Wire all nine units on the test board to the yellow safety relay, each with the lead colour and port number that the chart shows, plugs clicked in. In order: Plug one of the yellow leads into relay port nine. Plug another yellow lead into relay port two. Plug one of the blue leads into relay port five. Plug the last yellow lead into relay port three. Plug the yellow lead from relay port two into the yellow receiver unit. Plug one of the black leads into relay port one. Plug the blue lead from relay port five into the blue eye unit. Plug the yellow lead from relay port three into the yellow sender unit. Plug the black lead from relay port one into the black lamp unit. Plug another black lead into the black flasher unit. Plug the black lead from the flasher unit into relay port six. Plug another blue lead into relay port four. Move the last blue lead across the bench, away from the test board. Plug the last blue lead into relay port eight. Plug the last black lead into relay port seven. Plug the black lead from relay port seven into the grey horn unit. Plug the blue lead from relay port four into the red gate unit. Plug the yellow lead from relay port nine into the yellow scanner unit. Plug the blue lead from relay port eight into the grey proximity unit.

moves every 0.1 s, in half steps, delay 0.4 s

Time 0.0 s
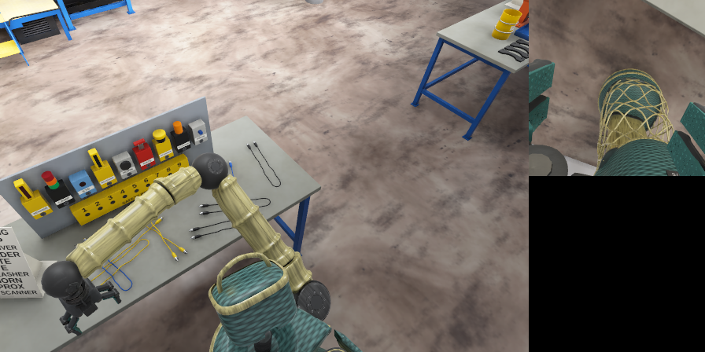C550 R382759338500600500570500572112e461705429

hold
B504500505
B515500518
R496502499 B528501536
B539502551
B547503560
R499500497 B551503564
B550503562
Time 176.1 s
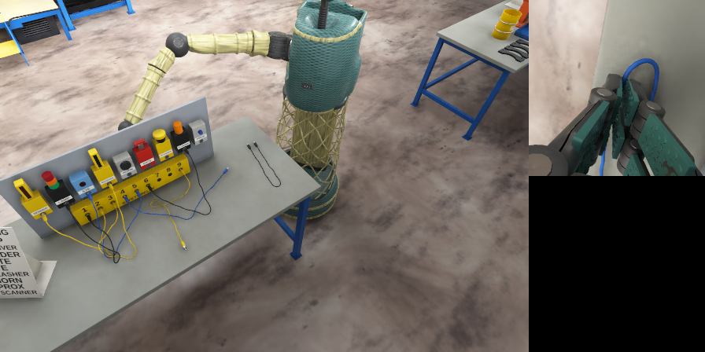C550 R339846567500600500553500415004e398724651

R506480499
R509458494
R513428487
R517402482e503454517
R521384480
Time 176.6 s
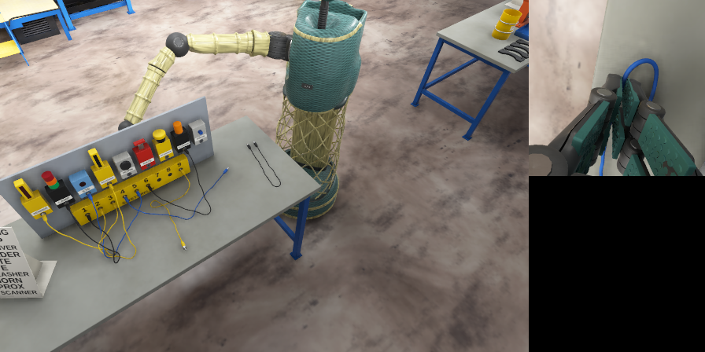C550 R339846567500600500553500415004e398724651

R521376483
R522374488
R522372493
R522374503e511446534
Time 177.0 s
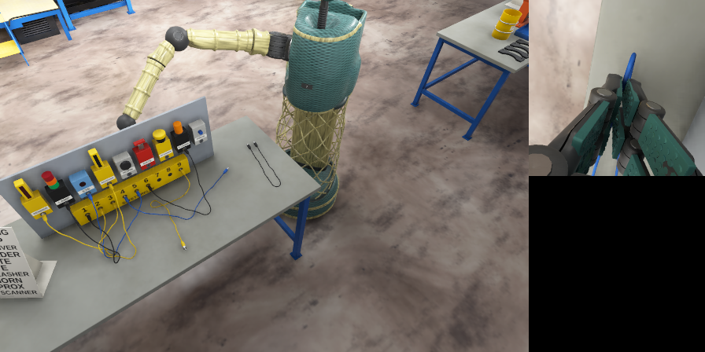C550 R341832565500600500553500415004e398716654

R524374507e510450538
R525374510
R528370509
R528370509
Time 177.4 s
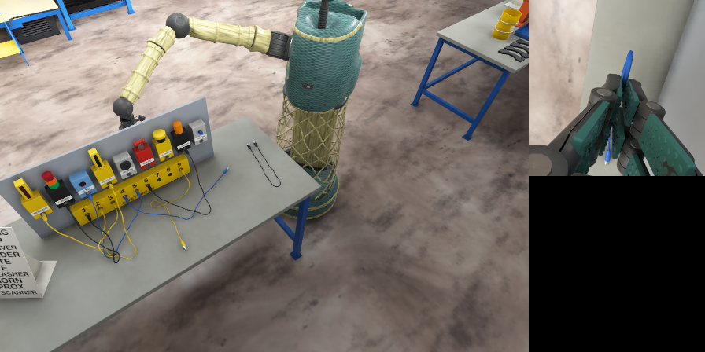C550 R345805562500600499553500415004e401703659

R528372509e518454527
R527376511e518458524
R524382511e520458521
R522398507e518464512
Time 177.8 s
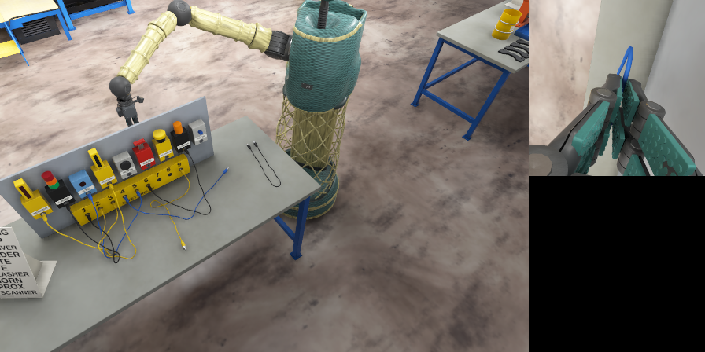C550 R350779564500600499553499415004e404691668

R519416503
R513440502
R508462503
R503482502
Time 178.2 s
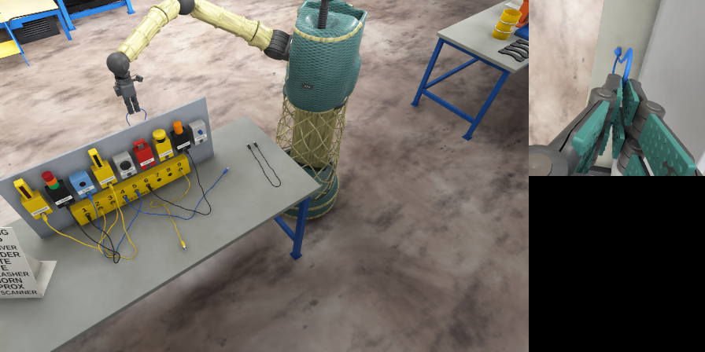C550 R355752566500600499553500415004e408681674

hold
hold
hold
hold
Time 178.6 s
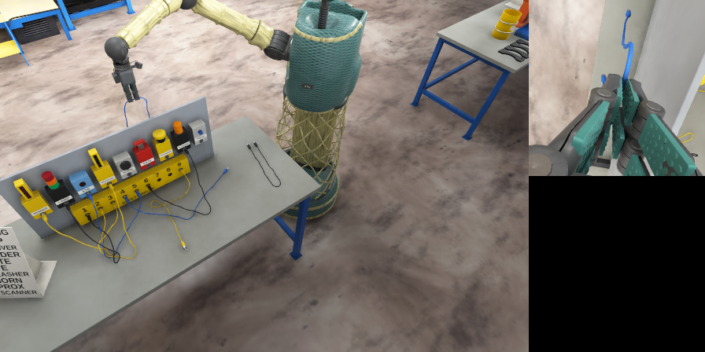C550 R358739567500600500553500415004e410676676

hold
R503498499
hold
hold
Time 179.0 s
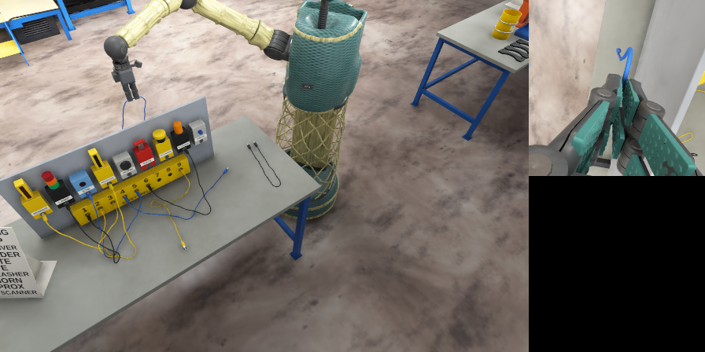C550 R358738567500600500553500415004e411676676

hold
hold
hold
hold
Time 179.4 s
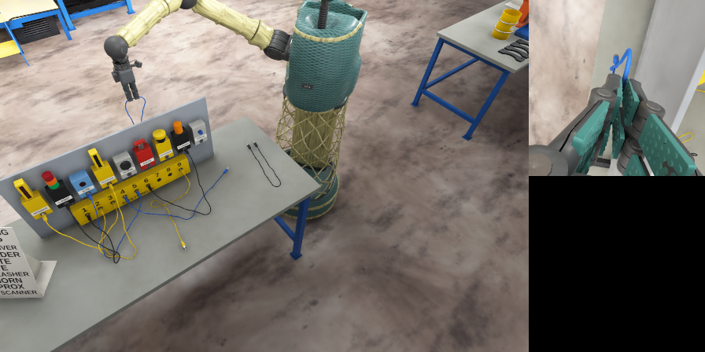C550 R358738567500600500553500415004e411676676

hold
hold
hold
hold
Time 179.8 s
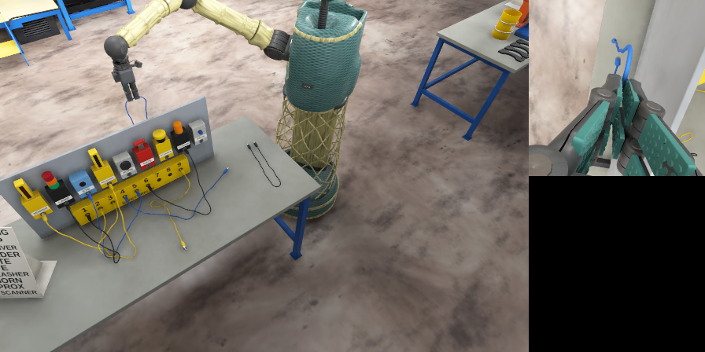C550 R358738567500600500553500415004e411676676

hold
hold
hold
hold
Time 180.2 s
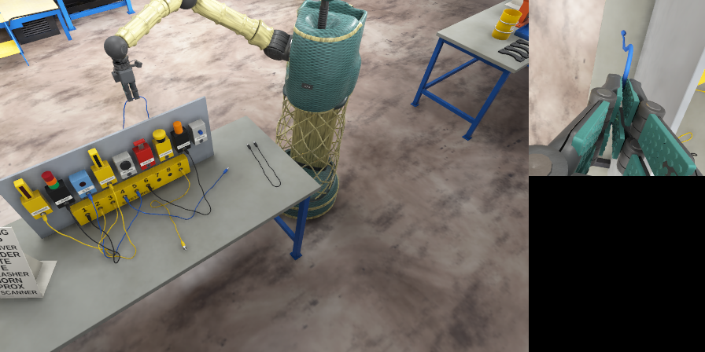C550 R358738567500600500553500415004e411676676

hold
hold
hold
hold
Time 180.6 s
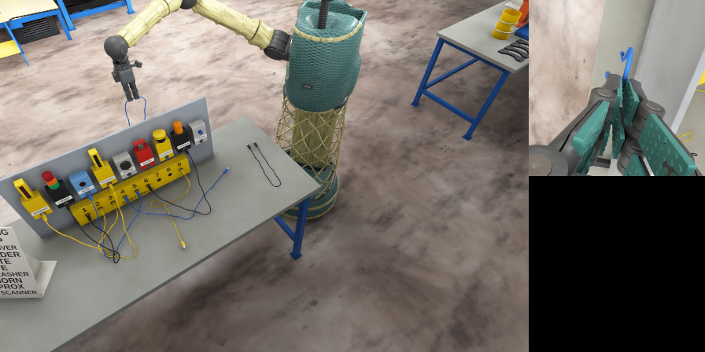C550 R358738567500600500553500415004e411676676

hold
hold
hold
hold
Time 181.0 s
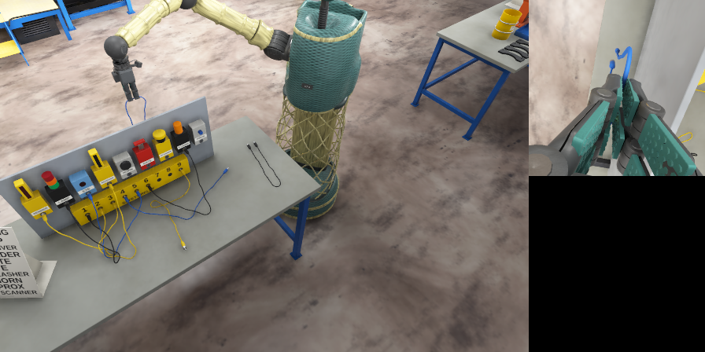C550 R358738567500600500553500415004e411676676

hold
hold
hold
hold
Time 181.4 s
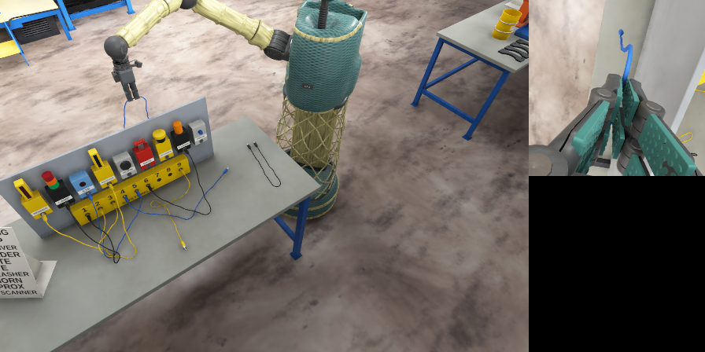C550 R358738567500600500553500415004e411676676

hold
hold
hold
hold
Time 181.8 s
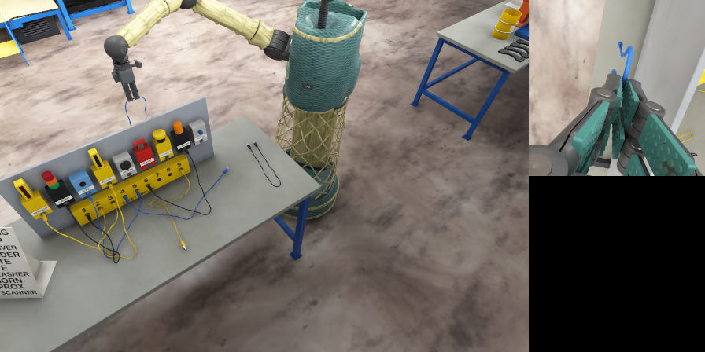C550 R358738567500600500553500415004e411676676

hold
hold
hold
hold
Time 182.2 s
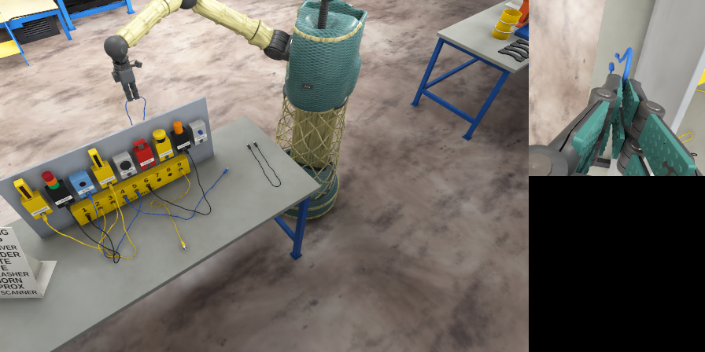C550 R358738567500600500553500415004e411676676

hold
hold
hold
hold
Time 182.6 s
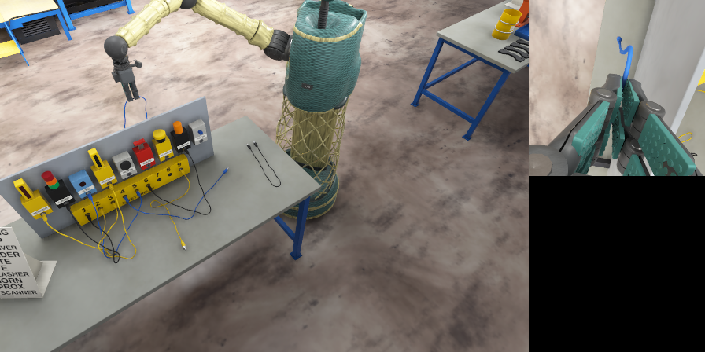C550 R358738567500600500553500415004e411676676

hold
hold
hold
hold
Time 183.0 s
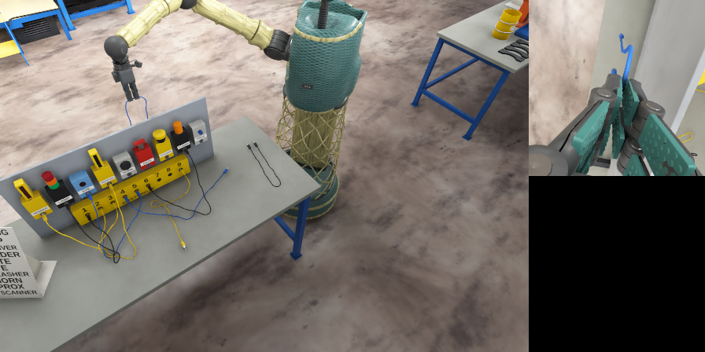C550 R358738567500600500553500415004e411676676

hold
R508498506
R515498510500502500500
R525498517
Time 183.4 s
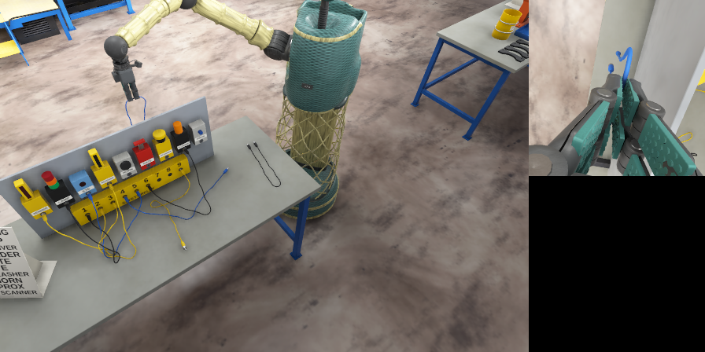C550 R358738567500600500553500415004e411676676

R532498524500504500500
R541498532
R549496538500504500500
R560496543501506498500e499502562
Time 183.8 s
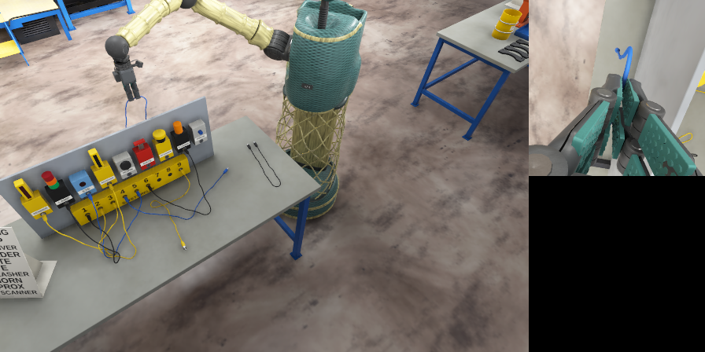C550 R360738568500600500553500415004e411676677

R569496549501508498500
R576498556501508498500
R580500561501508498500
R574498555501508498500e497522568
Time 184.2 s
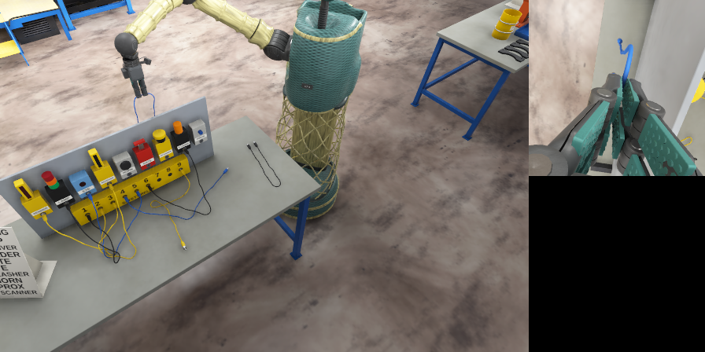C550 R368738574499600499551500414004e411675687

R562498544501506498500e475564558
R554502539501506498500e458598549
R556504542501506498500e456612540
R579498555503510499500e460620541
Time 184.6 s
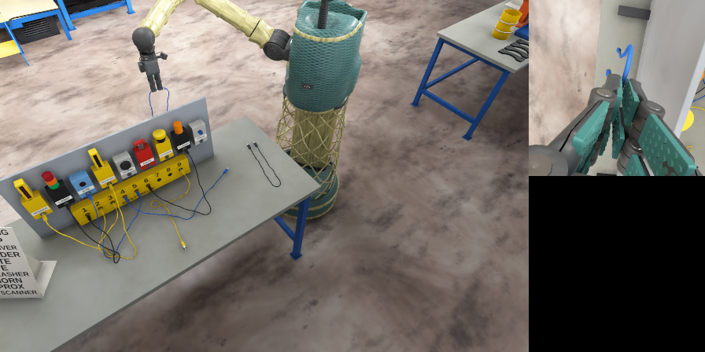C550 R383738586500600499545499411004e412676703

R602496564503514499500e467622535
R613496557501516498500e475602522
R615498544502518497500e484572506
R612500527504518498500e487546494
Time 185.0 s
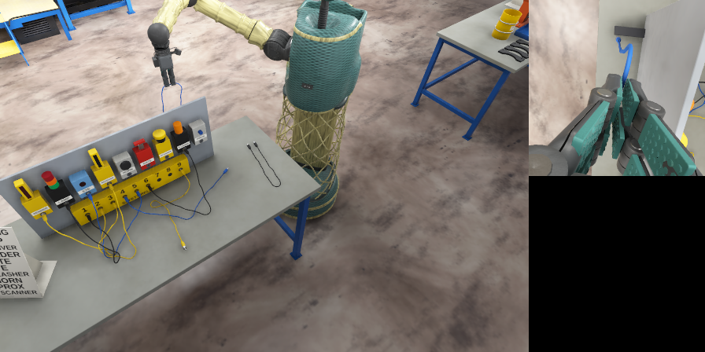C550 R396739595500600499541499409004e405694715

R611502514504518498500e490526483
R608502500501518498500e493504474
R604504485501518498500
R597506471501516498500
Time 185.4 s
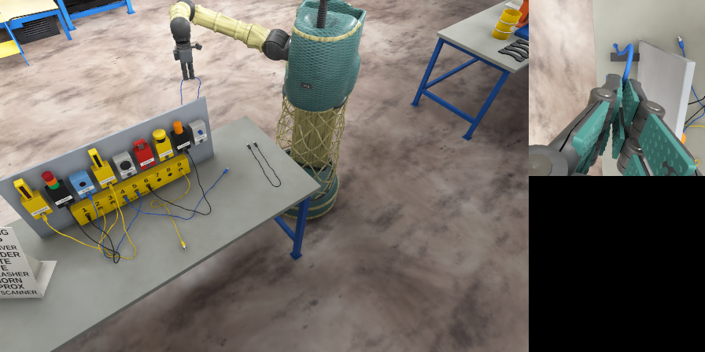C550 R418738607499600498531499405004e399715721

R591508458499516497500
R581512448499514497500
R574510444499512497500e514428430
R567508439499510497500
